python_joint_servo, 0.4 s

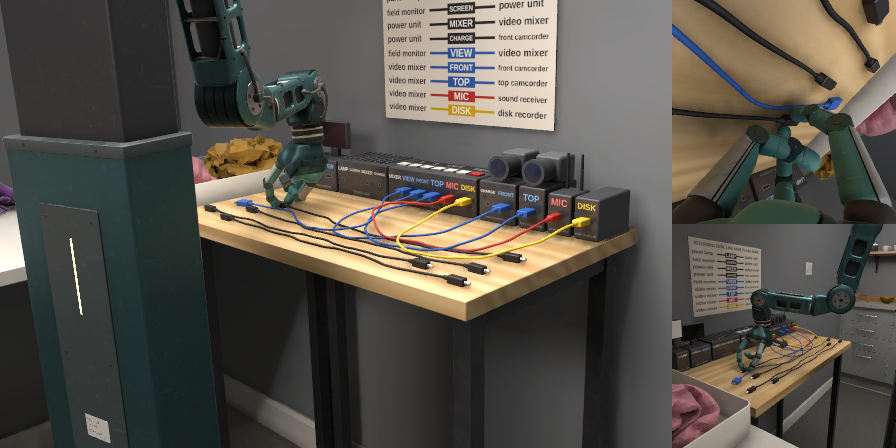R joints -12 6 89 -4 -98 -65, 426 141 12, 14 56 -82, 20 79 57, 27, tips 0 30 106, 15 9 152, -16 9 153. Torso joints 773. Base. Camera -724 -786 355, 79 55 -26, 56 -83 -5
arm.servo_j([-0.205, 0.107, 1.558, -0.078, -1.702, -1.132])
arm.gripper.move(0.027)
arm.move_thumb(0.000, 0.030, 0.106)
arm.move_index(0.015, 0.009, 0.152)
arm.move_middle(-0.016, 0.009, 0.153)
torso.move(0.773)
base.move(0.000, 0.000, 0.000)

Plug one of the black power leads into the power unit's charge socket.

arm.servo_j([-0.206, 0.109, 1.555, -0.078, -1.702, -1.132])
arm.gripper.move(0.008)
arm.move_index(0.004, 0.002, 0.152)
arm.move_middle(-0.004, 0.002, 0.151)
